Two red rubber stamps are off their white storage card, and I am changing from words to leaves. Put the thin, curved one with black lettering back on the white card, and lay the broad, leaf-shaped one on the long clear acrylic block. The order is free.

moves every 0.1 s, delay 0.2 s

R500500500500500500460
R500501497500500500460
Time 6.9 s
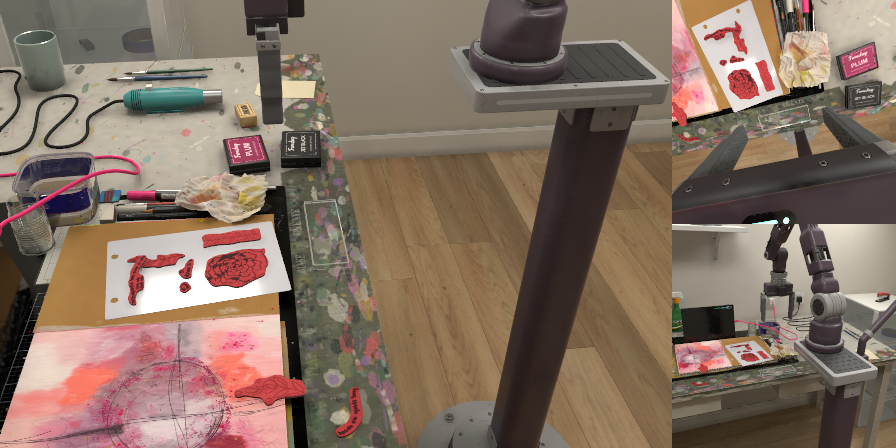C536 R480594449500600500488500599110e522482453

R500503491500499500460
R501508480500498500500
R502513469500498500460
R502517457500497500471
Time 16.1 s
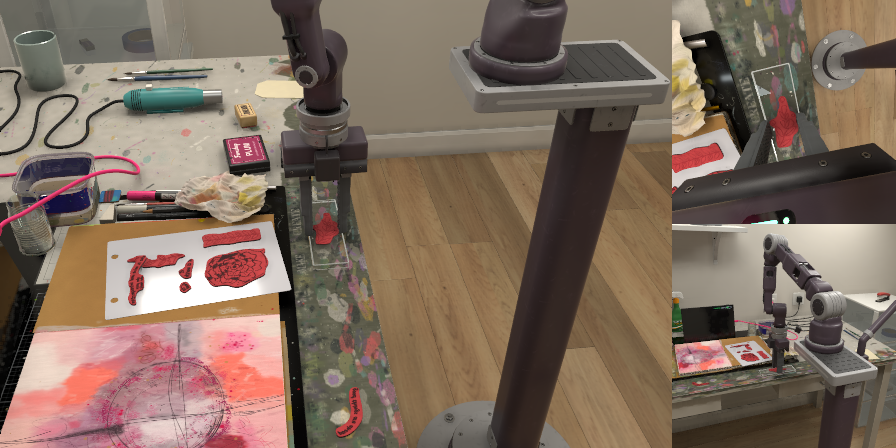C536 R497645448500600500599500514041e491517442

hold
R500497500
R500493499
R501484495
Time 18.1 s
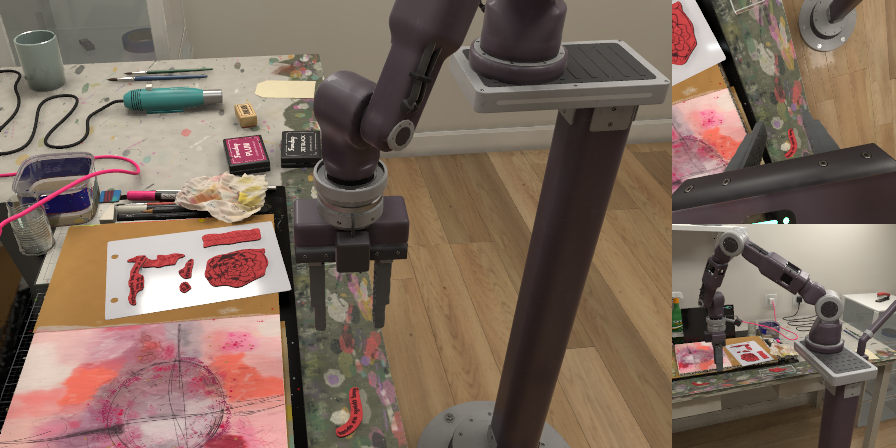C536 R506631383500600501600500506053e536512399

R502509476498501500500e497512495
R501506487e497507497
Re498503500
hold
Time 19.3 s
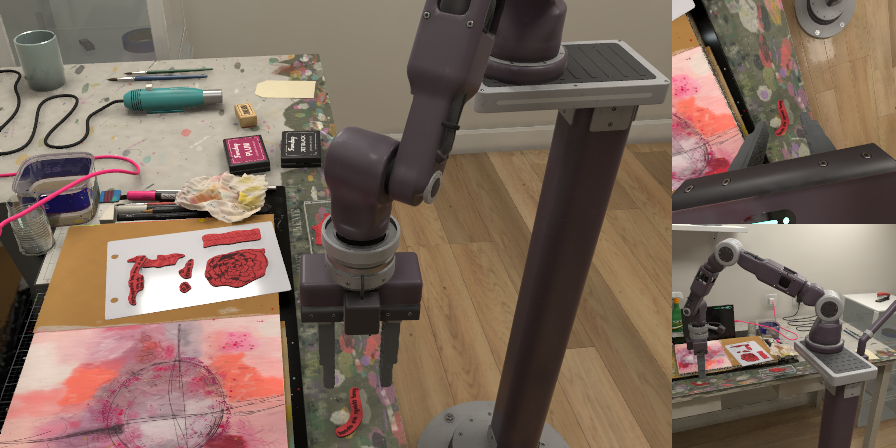C536 R507637370500600500600500504037e535520395

R500524500
R500518500
R500511500
R500505499
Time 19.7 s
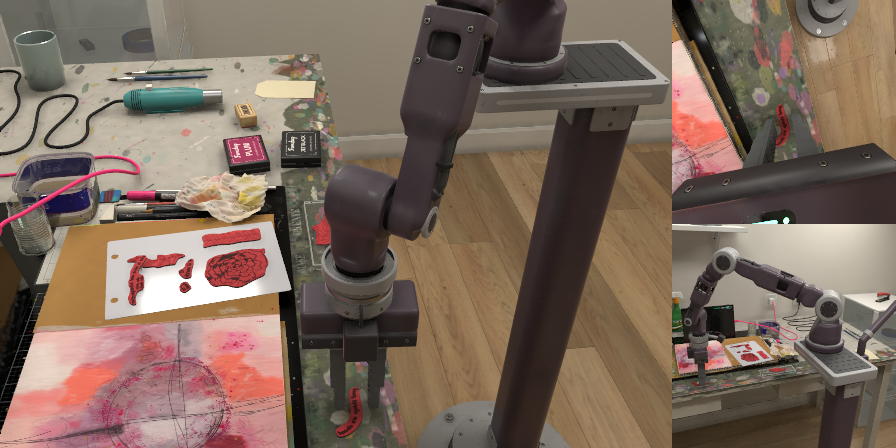C536 R507646370500600501600500504025e533526393

hold
hold
R500501500500500500493
hold
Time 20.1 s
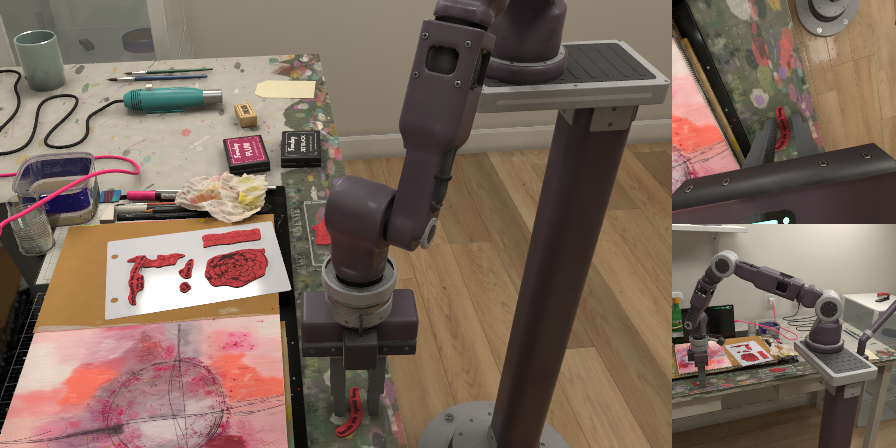C536 R507648370500600500600500504025e532529393

hold
R500501500500500500504
R500501500500500500493
hold
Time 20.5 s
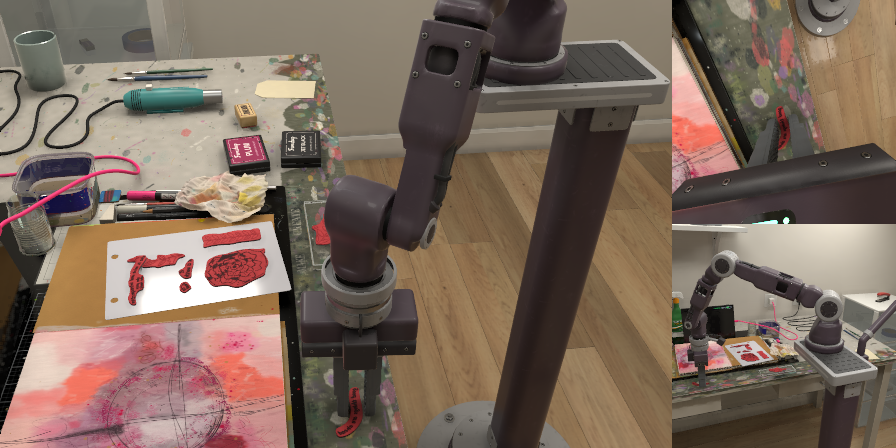C536 R507648370500600500600500504018e532529393

hold
R500501500500500500495
hold
R500501500500500500495
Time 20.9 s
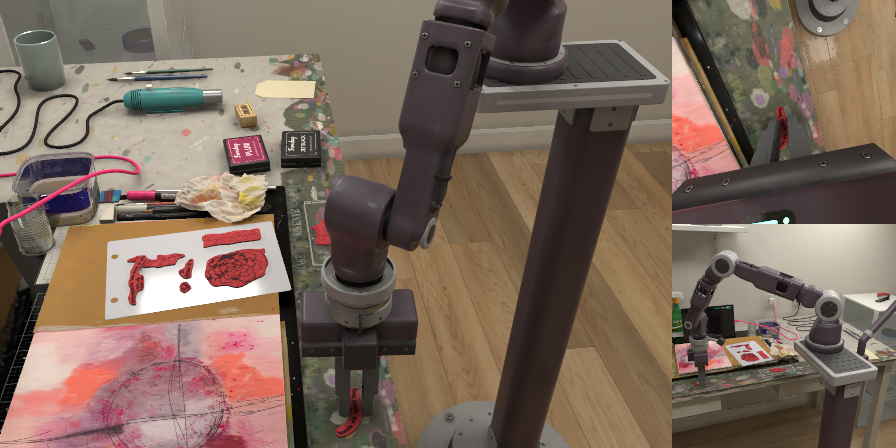C536 R507648370500600500600500504013e532529393

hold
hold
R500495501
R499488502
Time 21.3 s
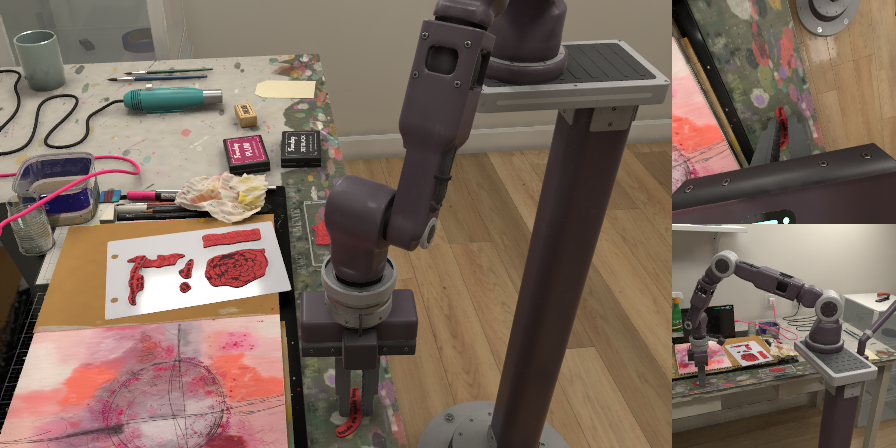C536 R507648370500600500600500504013e532529393

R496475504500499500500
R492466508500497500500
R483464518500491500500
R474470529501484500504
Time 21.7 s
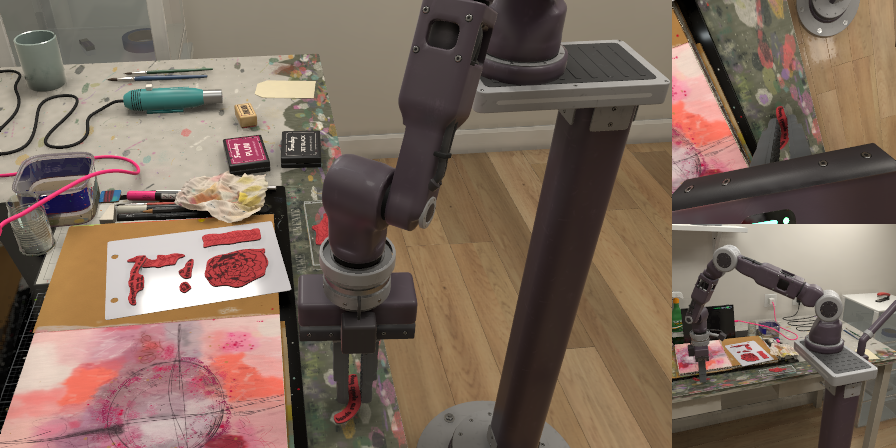C536 R506641371500600500600500505014e533525394

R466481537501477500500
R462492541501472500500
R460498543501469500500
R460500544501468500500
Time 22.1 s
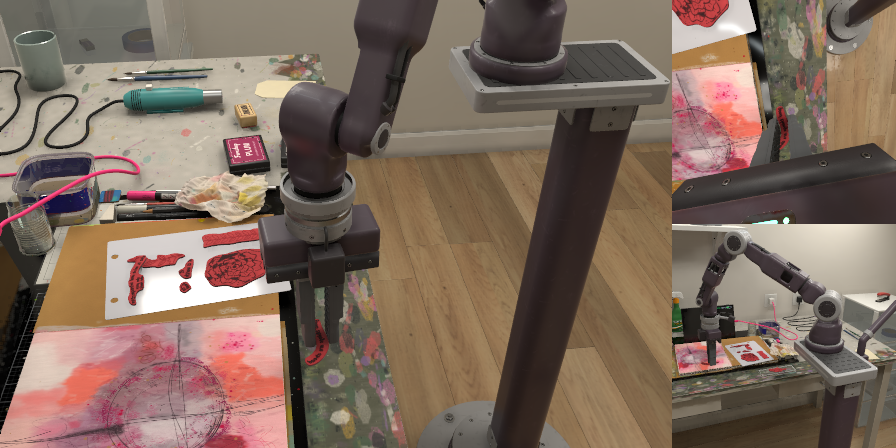C536 R495631382500600500596500529014e526514403

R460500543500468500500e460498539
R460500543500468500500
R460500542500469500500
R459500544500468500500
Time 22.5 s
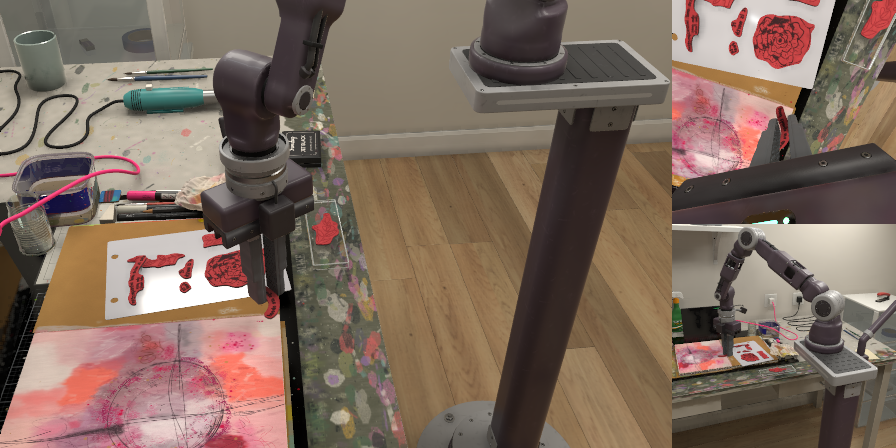C536 R479631399500600500574500567014e510512417

R460500543500468500500
R460500543500469501500
R460501543500469501500
R461502542500469500500
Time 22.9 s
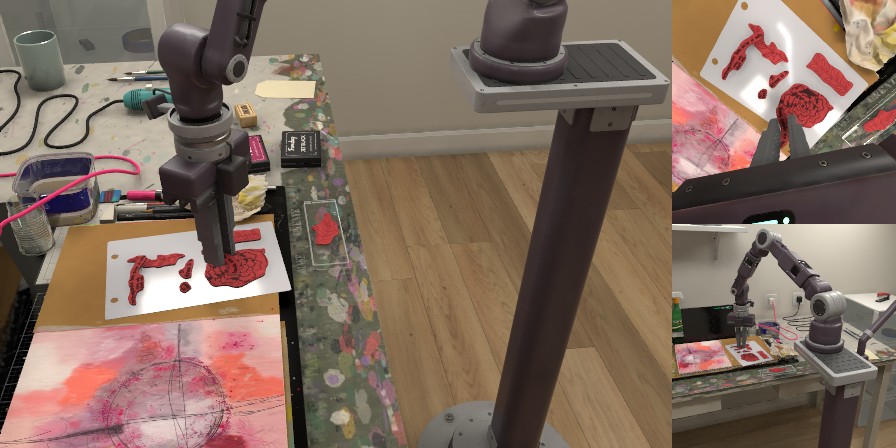C536 R463631416501600500539500592013e496513434

R465504538500473500500
R469507533500478501500
R478507523500485501500
R487506514500492501500
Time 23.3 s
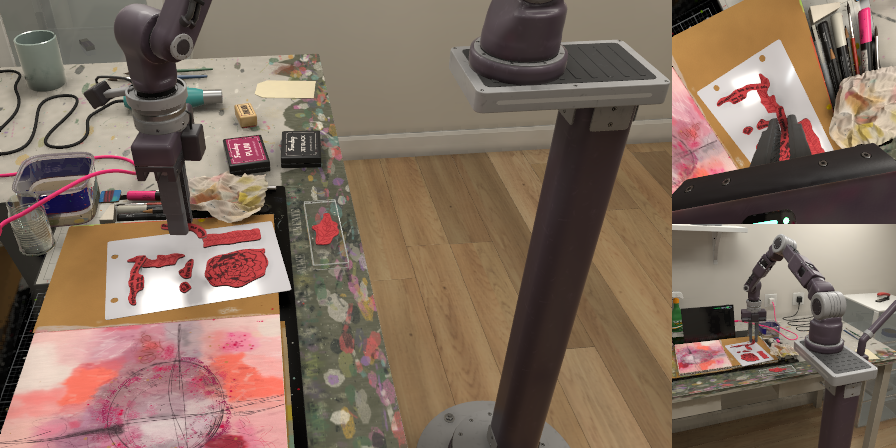C536 R448632432501600500500500600013e487519451

R494503507
hold
hold
hold
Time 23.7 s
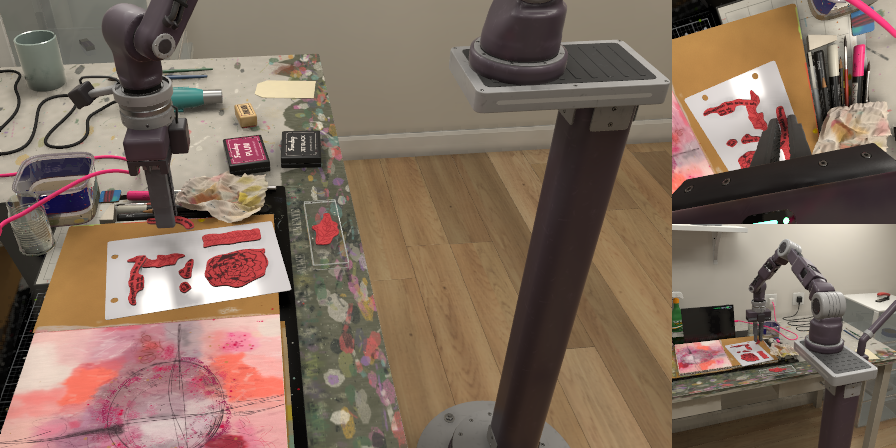C536 R443634437500600500489500599013e484523458

R500500500
R500501500
R500504500500501500500
R500508500500502500500
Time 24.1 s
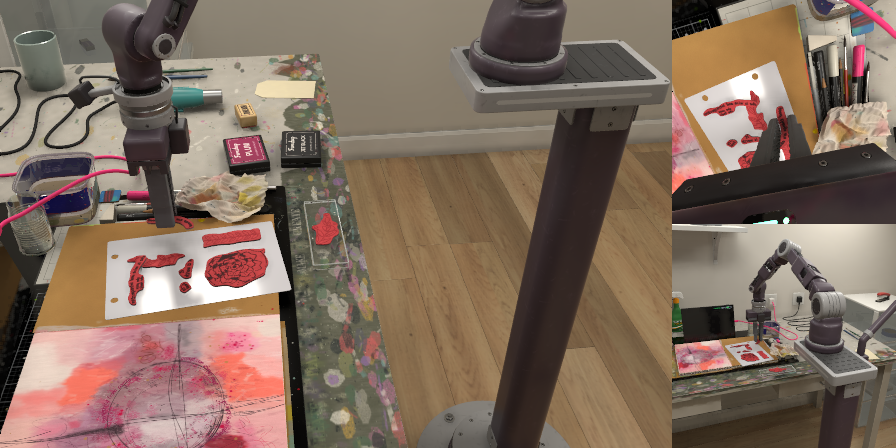C536 R443634437500600500489500599013e484523457

R500515501500503500500
R500520501500504500500
R500518500
R500512500e497509500
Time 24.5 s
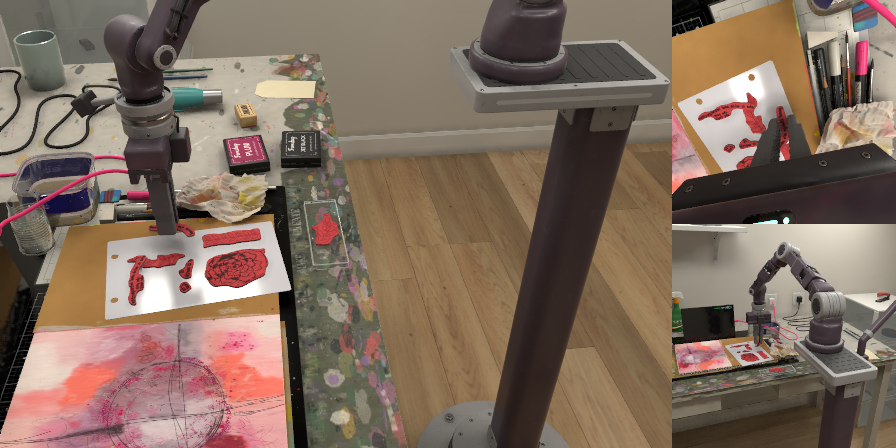C536 R443638437500600500492500600013e483526457

R500506501e498504502
Re499502502
hold
R500500500
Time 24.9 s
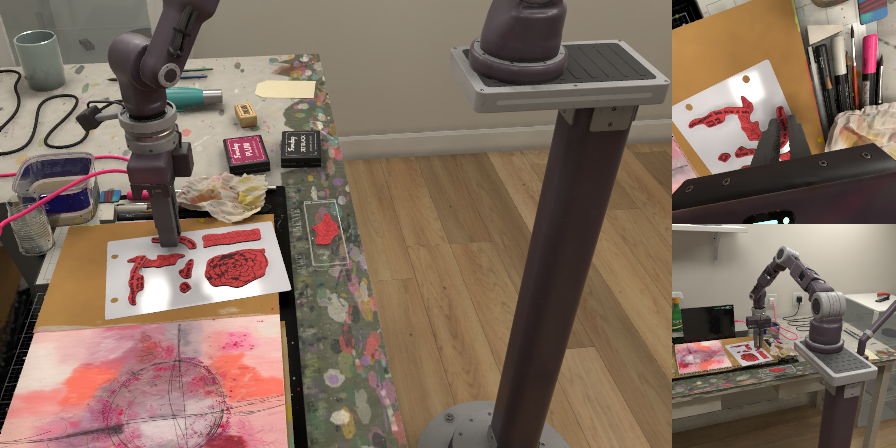C536 R443642437500600500494500600013e482529456

hold
R500500500500500500514
R500500500500500500509
hold
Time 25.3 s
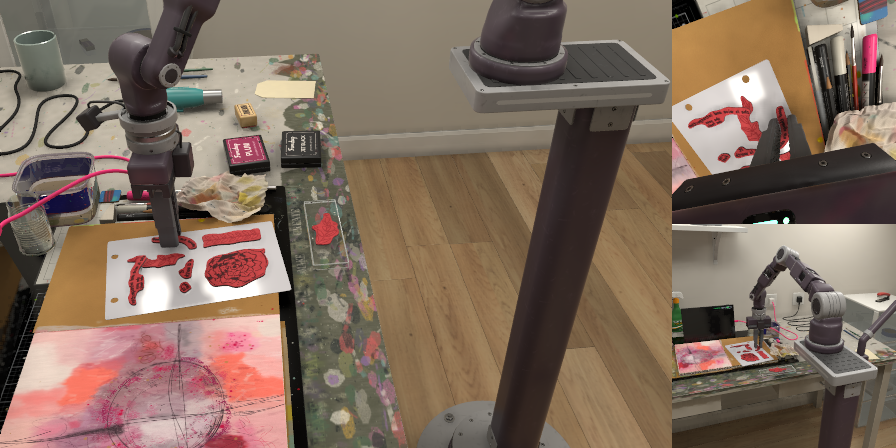C536 R443642437500600500494500600013e482529456

hold
hold
hold
R500497500
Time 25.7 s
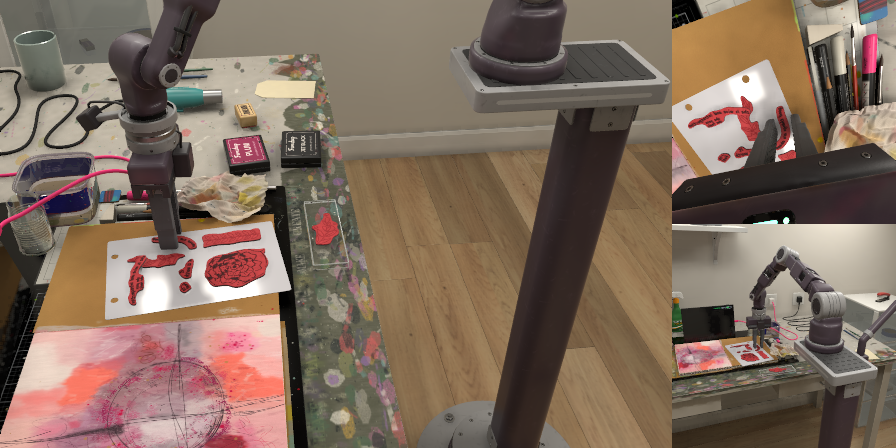C536 R443642437500600500494500600022e482529456

R500492500
R501482500
R502471500
R505461501
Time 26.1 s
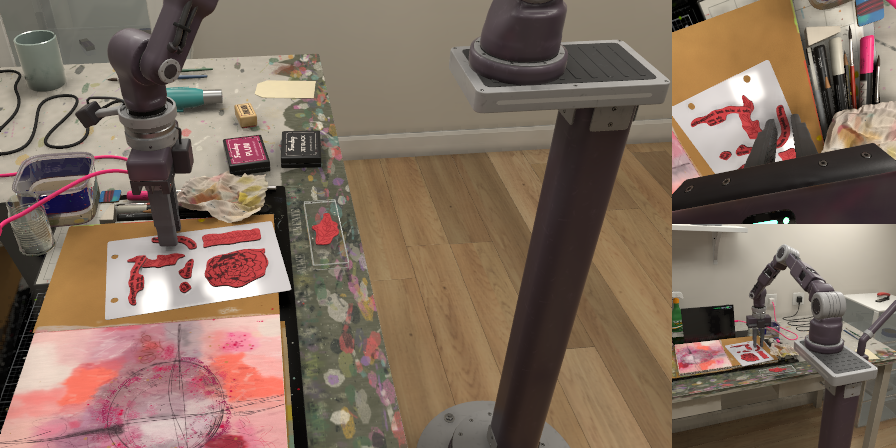C536 R443640438500600500494500600022e482528457

R510455502
R514456503
R517459504
R516468503
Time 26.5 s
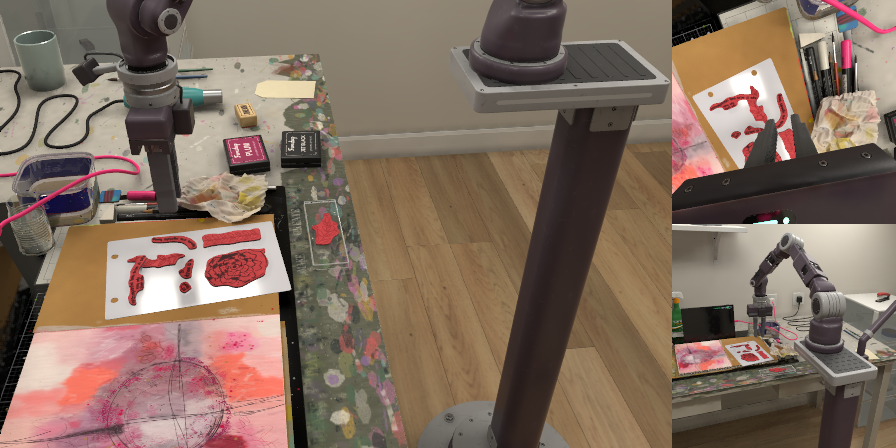C536 R446625438499600500494500600022e487517459

R512478502
R508488501
hold
hold
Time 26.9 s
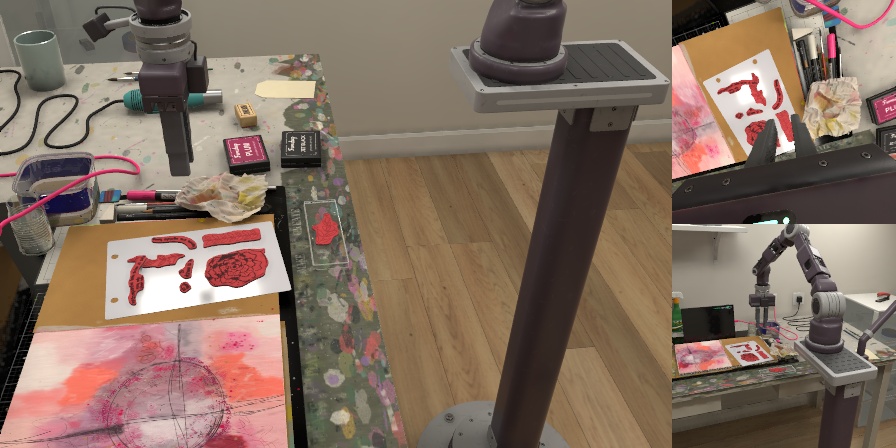C536 R451613439499600500494500600022e494505461

hold
hold
hold
hold
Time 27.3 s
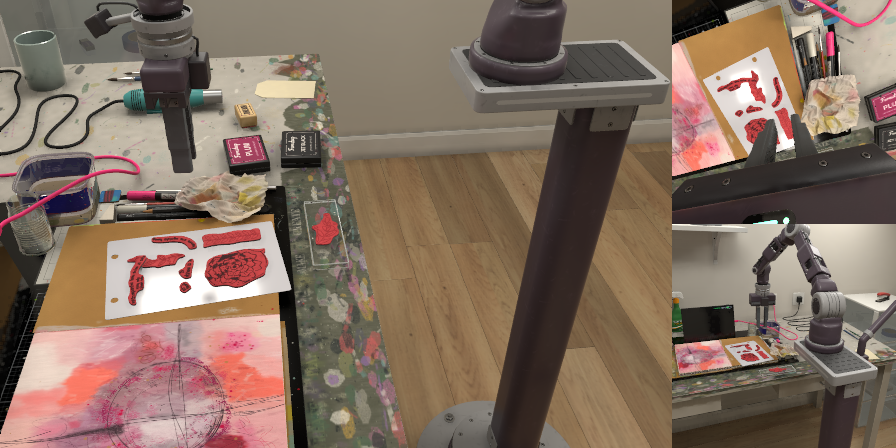C536 R452612439500600500494500600022e494504461

hold
hold
hold
hold
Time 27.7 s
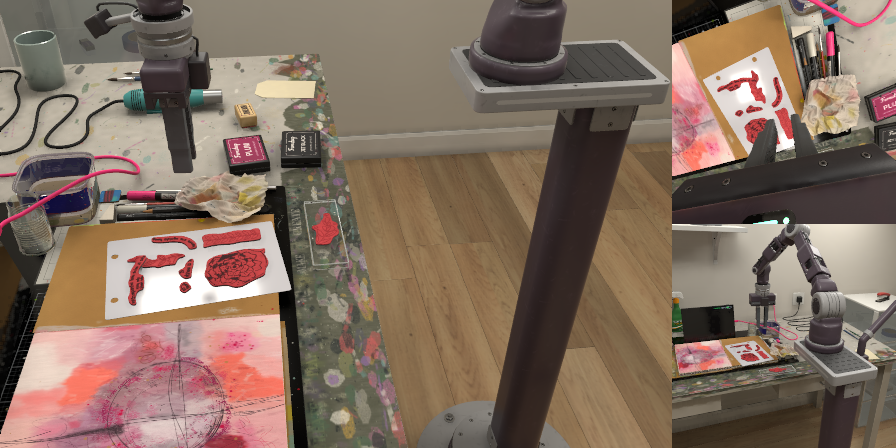C536 R452612439500600500494500600022e494505461

hold
hold
hold
hold
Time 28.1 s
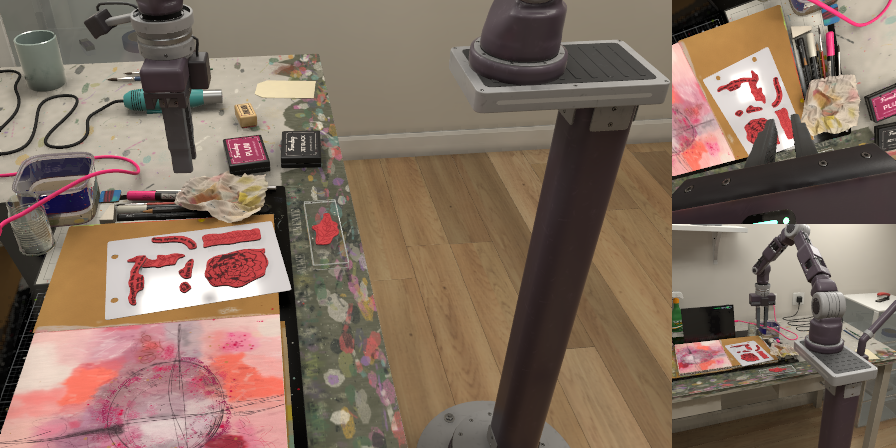C536 R452612439500600500494500600022e494505461

hold
hold
hold
hold
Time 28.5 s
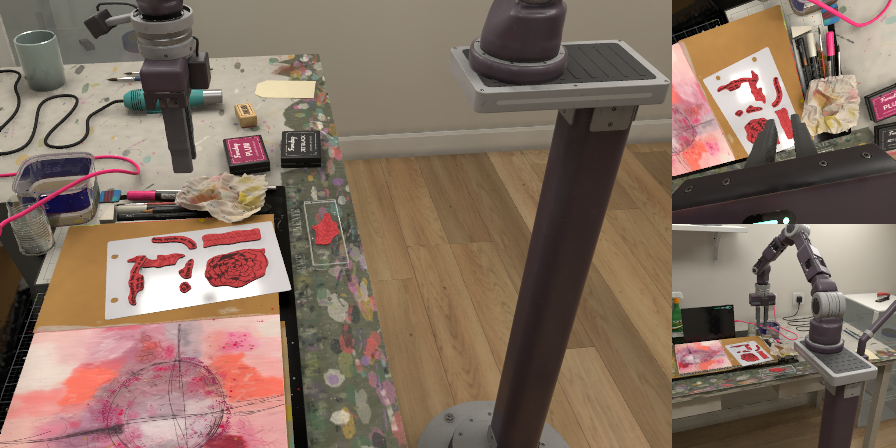C536 R452612439500600500494500600022e494505461

done
